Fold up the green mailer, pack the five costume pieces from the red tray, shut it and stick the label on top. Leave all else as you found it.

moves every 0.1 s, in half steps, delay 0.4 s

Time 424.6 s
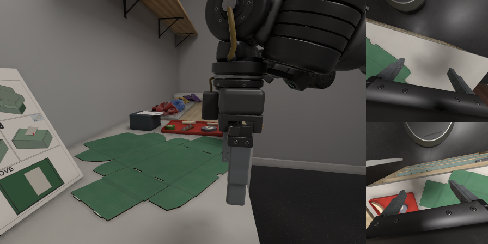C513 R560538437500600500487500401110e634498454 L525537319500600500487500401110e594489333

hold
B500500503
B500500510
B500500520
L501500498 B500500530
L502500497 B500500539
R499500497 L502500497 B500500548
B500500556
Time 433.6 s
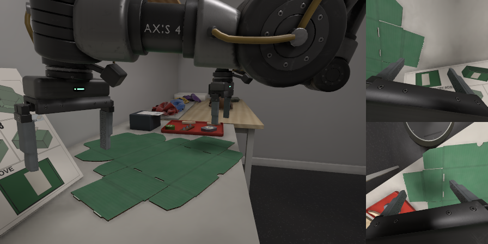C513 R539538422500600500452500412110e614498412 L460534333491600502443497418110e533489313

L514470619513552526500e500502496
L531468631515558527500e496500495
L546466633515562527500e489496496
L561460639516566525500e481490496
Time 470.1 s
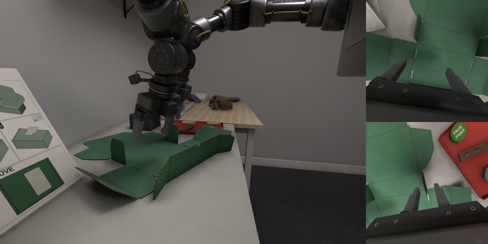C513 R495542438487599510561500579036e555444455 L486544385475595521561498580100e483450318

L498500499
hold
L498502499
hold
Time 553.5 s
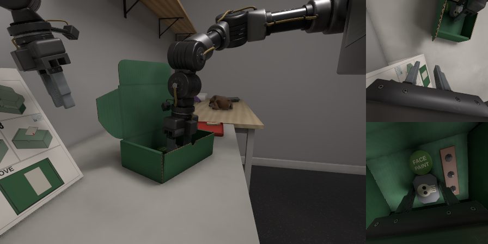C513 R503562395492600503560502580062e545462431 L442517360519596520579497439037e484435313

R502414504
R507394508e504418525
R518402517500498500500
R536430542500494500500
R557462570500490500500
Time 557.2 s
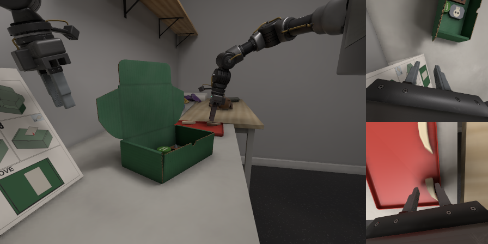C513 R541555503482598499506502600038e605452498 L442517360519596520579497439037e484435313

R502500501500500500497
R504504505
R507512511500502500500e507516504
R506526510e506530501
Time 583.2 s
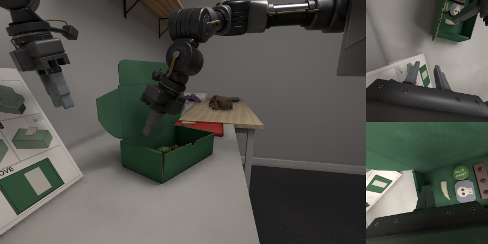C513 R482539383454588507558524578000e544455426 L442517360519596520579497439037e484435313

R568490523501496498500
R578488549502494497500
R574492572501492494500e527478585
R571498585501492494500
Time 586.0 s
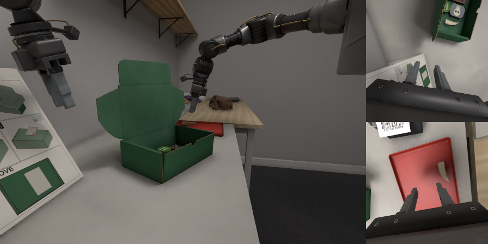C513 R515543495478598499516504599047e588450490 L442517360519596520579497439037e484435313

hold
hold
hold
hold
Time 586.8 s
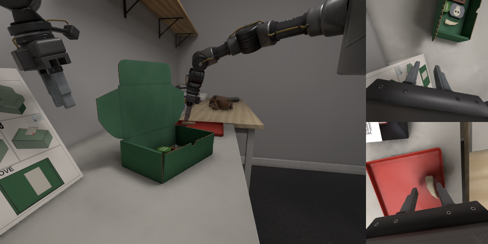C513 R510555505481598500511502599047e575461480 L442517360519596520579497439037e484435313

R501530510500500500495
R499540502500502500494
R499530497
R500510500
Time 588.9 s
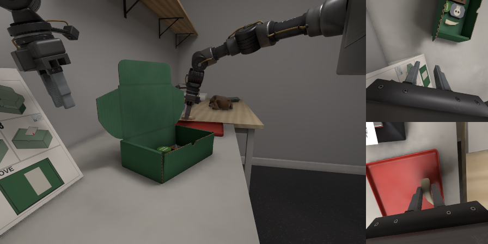C513 R510552507481598500512502599023e575461480 L442517360519596520579496439037e484435314

R541488397494514503500
R543486393494514503500e529490514 Le500502500
R544484396493514500500
R541484397493514500500
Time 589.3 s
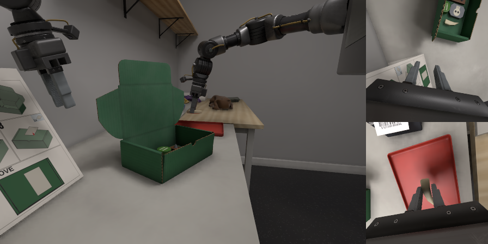C513 R517543490480598499520505598023e587451489 L442517360519596520579497439037e484435314

R538486395493514500500
R529486394493514500500
R516484392492514502500
R502488393493512500500
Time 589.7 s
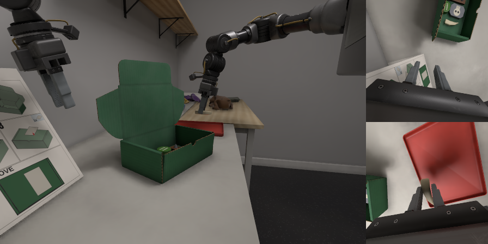C513 R526540468478597497530509595023e593450493 L442517360519596520579496439037e484435314

R487492391495512501500e427494454
R467498398495512501500e417496440
R448500401495510501500
R436504407495508501500
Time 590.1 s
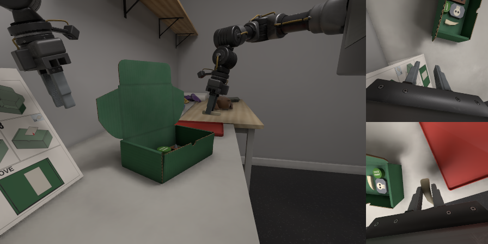C513 R532537446475597495539515591023e590449491 L442517360519596520579497439037e484435314

R432506414496508502500
R432504414496508502500
R434502411496508502500
R433502415496508502500
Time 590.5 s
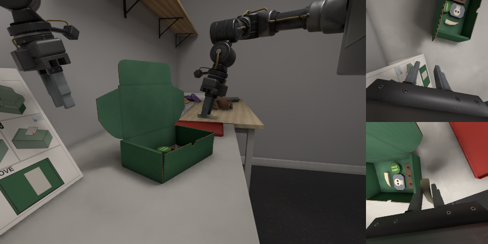C513 R524536425475596494546518587023e574449480 L442517360519596520579497439037e484435314

R429502420498508503500e446506413
R426504420498510503500e449504408
R423504417496510502500e453506401
R425504413496508502500
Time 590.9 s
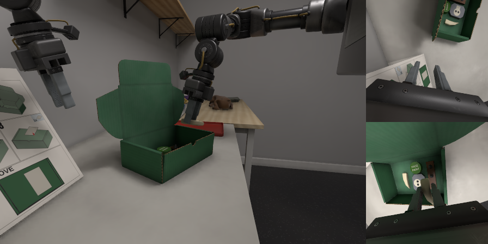C513 R509537406473596492551521583023e559452463 L442517360519596520579497439037e484435314

R432500417496506502500
R457498447499504502500
hold
R499500502
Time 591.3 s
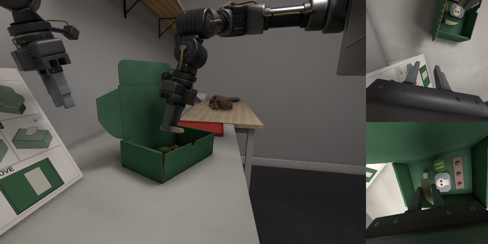C513 R494538389472596492557523579023e549453443 L442517360519596520579497439037e484435314

hold
hold
hold
R497534501
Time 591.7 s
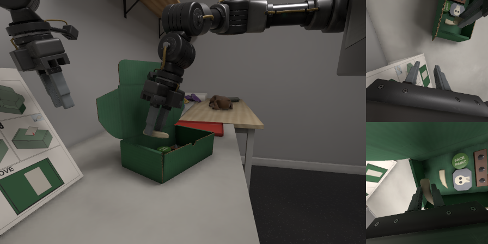C513 R486538379471595492558524578023e544455429 L442517360519596520579497439037e484436314

R495570504
R496588507
R496586507
R498566503
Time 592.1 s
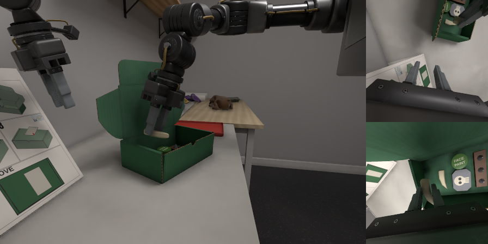C513 R486539379471595492558524578023e544455429 L442517360519596520579497439037e484436314

R497544501499502502515
R497520501499502502508
hold
hold
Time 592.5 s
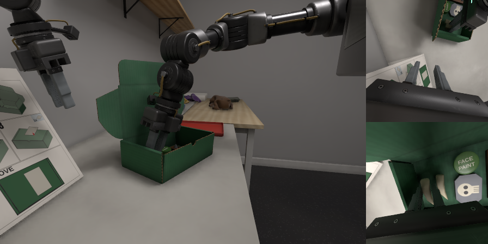C513 R485557381471596492558524578023e545466427 L442517360519596520579497439037e484436314

hold
hold
hold
hold
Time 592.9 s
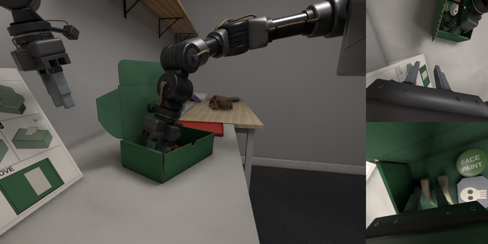C513 R485561381471595492559525577031e545470426 L442517360519596520579497439037e484436314

hold
hold
R502500501
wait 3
R508454493 L527498529
R517410491500500500505 L548496553
R522390501503498499500e498422527 L540496544
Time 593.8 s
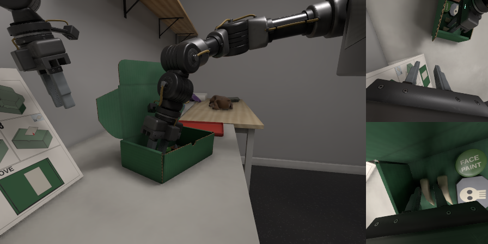C513 R485561381471595492559525577031e545470426 L442517360519596520579497439037e484436314

R530402520504498498500e503424532 L516496516
R543430546505494496500
R556462571508492493500
R563484592511490493500
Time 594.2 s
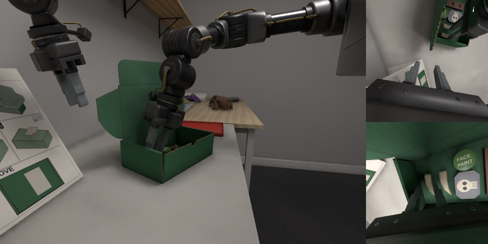C513 R487549380470595492559525577032e545464429 L448517367519596520579497439037e484435314

R564492601512490491500
R568494602512490491500
R570494595511490493500
R567492592511488493500e544476572 L501500498
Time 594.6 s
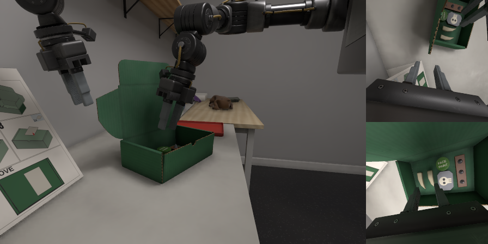C513 R496536390473596495556519581036e547452439 L449517367519596520579496439037e484434314

R562490589511484493500e545474565
R557482586510474494500e552472567
R551476576507466495500e555472564
R539478560505464499500
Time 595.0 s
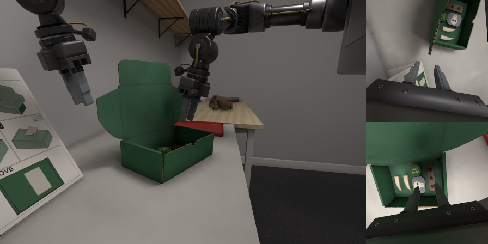C513 R510535411478597501550510586036e555449456 L449517368519596520579497439037e484434314

R528480548504464500500
R513482538502462501500
R505484531500462500500
R500486528500462500500
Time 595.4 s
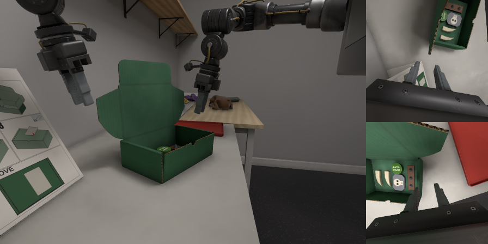C513 R521531428480598504532503595036e565443470 L449517368519596520579497439037e484434314

R497486526499462502500
R493486524497462501500
R490486522497462501500
R486486520497462501500
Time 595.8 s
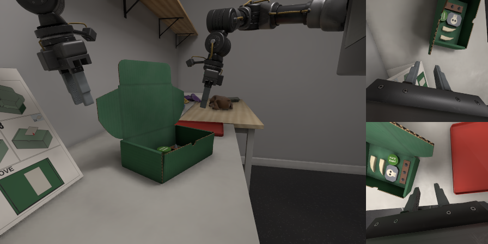C513 R524528435479598499505502600036e574440479 L449517368519596520579497439037e484434314

R485486522497462501500
R485486519497462501500
R483488518497462501500
R478488518497462501500e498486496
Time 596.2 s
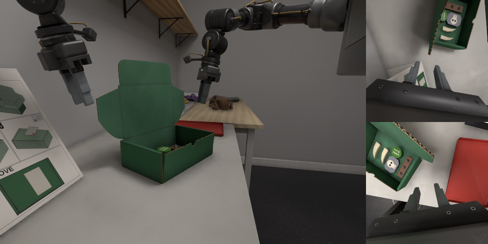C513 R522525440480598492477503597036e580439483 L449517368519596520579497439037e484434314

R477488517497462501500e492482491
R477486517497462501500
R478488518497462501500
R480488519497464501500
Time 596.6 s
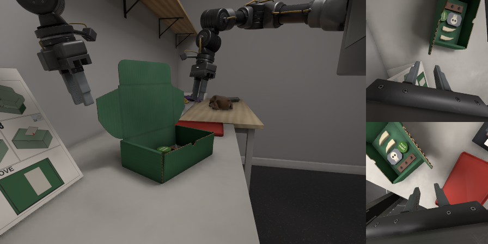C513 R518522444483597484451505587036e582438484 L449517368519596520579497439037e484434314

R481488517497466501500
R487490511499478502500
R495496504
hold
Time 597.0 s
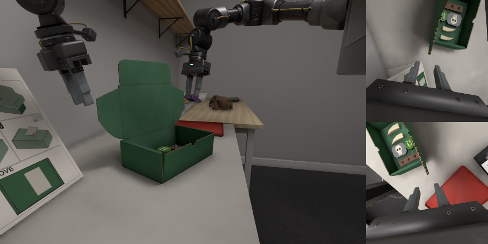C513 R514519448488597478429507570036e579435482 L449517368519596520579497439037e484434314

R503500499500500500500
R498500496500500500486 L502500504500500500486
R483502481500498500500 L514504520
R469502461498494499500 L527506537498502499500
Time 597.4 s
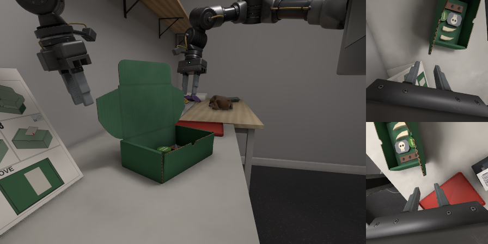C513 R511518450490597476420507560036e577433480 L449517368519596520579497439037e484434314

R462502453498494499500 L533508542
R464502454500494500500 L530508540
R479500469 L520504525
L508500509
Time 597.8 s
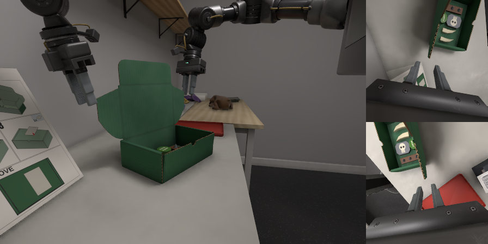C513 R509518447491596475420507559022e576434478 L451517371519596520579496439029e484434315

R500498500
R500500500500500500478 L502500501500500500478
hold
R500500500
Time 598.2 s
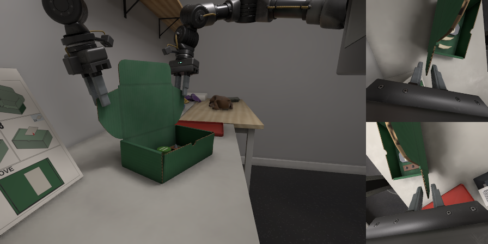C513 R503519439492596475418508556022e568434471 L456519377520596519579496439023e485435319

hold
hold
hold
R503498499498502499500 L500498500500498500500
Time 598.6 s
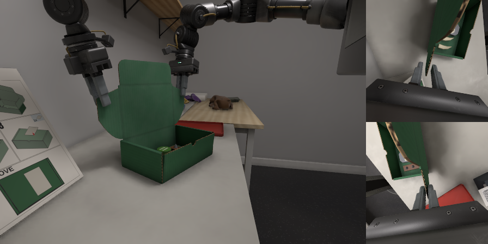C513 R503519439492596475418508556003e568434471 L456519378520596519579496439015e485435319

R506498497498516499500 L505498496500486500500
R512498491501530498500 L509498492501470503500
R516496488501538498500 L515498490501462503500
R517496487501538498500 L515500490501462503500
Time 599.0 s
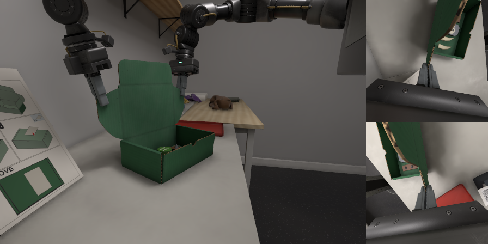C513 R503519440491597475418507557002e568434471 L456519377520596518579495439002e485435320

R514498487500538500500 L515500490501462503500
R511500488500538500500 L516500493501462503500
R510498487500540500500 L517498494502462504500
R509498484500540500500 L517498494502460504500
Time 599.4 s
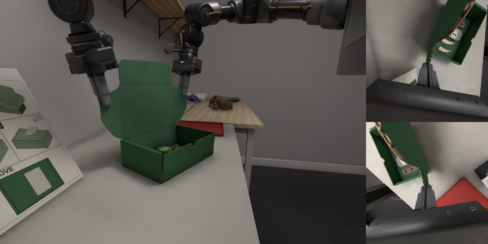C513 R505518438487597479432506573002e570435474 L458519376515597521590495457002e483436313

R508498482502540501500 L516500496502462504500
R508498482502540501500 L515502497502462504500
R508500482501538503500 L517502498502462504500
R507500481501538503500 L518502497503462506500
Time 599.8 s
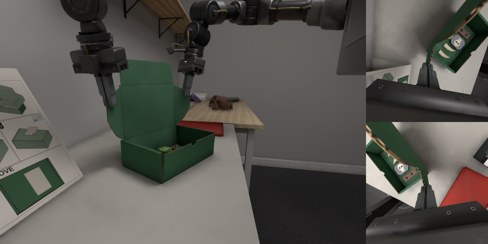C513 R508518435481597485455504589002e572436476 L462518375506597524598498483002e482437303

R507500481501540503500 L520502498503462506500
R507500481500540504500 L521502500504462505500
R505502480500538504500e481496477 L520504502504462505500
R503502479500538504500e479482472 L517506503504462505500
